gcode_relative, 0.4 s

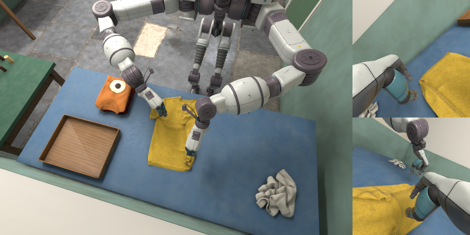R 729 -191 140, 11 28 -95, 62 73 29, 18, tips 21 31 153, 23 85 155, 9 54 93. L 892 26 150, 7 10 -99, -99 9 -6, 19, tips 22 -30 153, 23 -85 155, 9 -54 93. Base. Camera 1121 14 1053, -38 -12 -92, -25 97 -2

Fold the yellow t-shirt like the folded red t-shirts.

T1 G91 G1 X29.9 Y-19.8 Z-0.5 A1.2 B5.6 C-10.1 S18.1
T2 G91 G1 X-45.0 Y5.1 Z4.5 A-4.6 B0.3 C-6.3 S19.4
